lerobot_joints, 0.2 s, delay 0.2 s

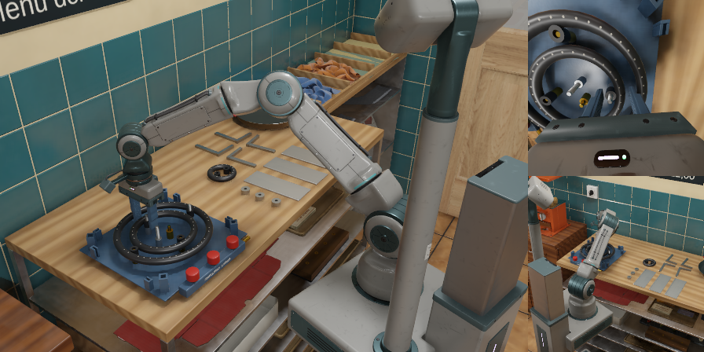R joints -12 47 40 77 -31 67 -48, 554 348 53, 0 0 -100, 97 23 0, 46. Torso joints 456. Base. Camera -450 825 845, 64 -56 -53, -65 -76 0
{"j1.pos": -11.9, "j2.pos": 47.0, "j3.pos": 40.3, "j4.pos": 77.0, "j5.pos": -31.0, "j6.pos": 67.3, "j7.pos": -48.0, "grip.pos": 42, "t1.pos": 455.6, "forward.pos": 0.0, "left.pos": 0.0, "turn_left.pos": 0.0}

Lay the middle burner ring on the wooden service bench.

{"j1.pos": -11.9, "j2.pos": 47.0, "j3.pos": 40.3, "j4.pos": 77.1, "j5.pos": -31.0, "j6.pos": 67.1, "j7.pos": -47.9, "grip.pos": 10, "t1.pos": 455.6, "forward.pos": 0.0, "left.pos": 0.1, "turn_left.pos": 0.0}
